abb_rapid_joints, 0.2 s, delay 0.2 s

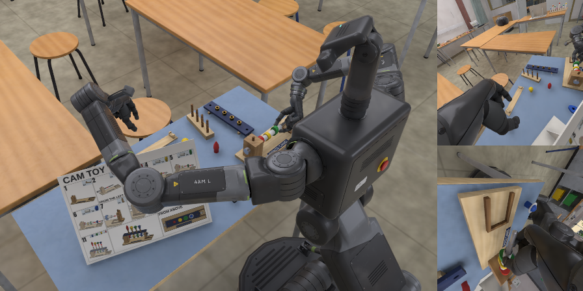R joints 69 61 -96 91 -45 70 -33, 374 -201 810, 18 91 -36, -85 -4 -52, 6, tips 15 32 124, 16 63 125, 7 45 62, -10 43 56, -22 42 51. L joints 84 56 -61 69 110 -83 -20, 537 329 1051, -22 -26 -94, -77 64 0, 23, tips 15 -21 124, 15 -73 125, 6 -43 74, -10 -40 66, -22 -39 60. Torso joints 280. Base. Camera -320 740 1878, 52 -46 -72, -67 -74 0
T_ROB_R: MoveAbsJ [69.2,61.3,-96.1,91.0,-45.4,70.0,-32.8], vmax, fine, tool0;
T_ROB_R: g_MoveTo 6.5;
T_ROB_R: Set_thumb [15.3,32.2,123.9];
T_ROB_R: Set_index [15.6,62.6,125.1];
T_ROB_R: Set_middle [6.6,44.8,62.2];
T_ROB_R: Set_ring [-9.9,43.1,56.1];
T_ROB_R: Set_little [-21.9,41.7,50.6];
T_ROB_L: MoveAbsJ [84.2,56.4,-60.9,69.2,110.1,-82.9,-20.2], vmax, fine, tool0;
T_ROB_L: g_MoveTo 22.9;
T_ROB_L: Set_thumb [14.6,-20.6,124.0];
T_ROB_L: Set_index [14.8,-73.4,125.3];
T_ROB_L: Set_middle [6.5,-43.5,73.7];
T_ROB_L: Set_ring [-9.8,-39.8,66.1];
T_ROB_L: Set_little [-21.6,-39.0,59.9];
Set_torso [279.6];
Set_base [0.0,0.0,0.0];

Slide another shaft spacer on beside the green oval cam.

T_ROB_R: g_MoveTo 11.0;
T_ROB_R: Set_thumb [15.3,29.6,124.2];
T_ROB_R: Set_index [15.3,65.8,125.5];
T_ROB_R: Set_middle [6.6,44.9,62.2];
T_ROB_R: Set_ring [-10.0,43.4,56.0];
T_ROB_R: Set_little [-21.5,41.7,50.5];
T_ROB_L: Set_index [14.8,-73.3,125.3];
T_ROB_L: Set_middle [6.4,-43.8,73.2];
T_ROB_L: Set_little [-21.3,-39.0,59.5];
Set_base [-0.1,0.1,0.0];
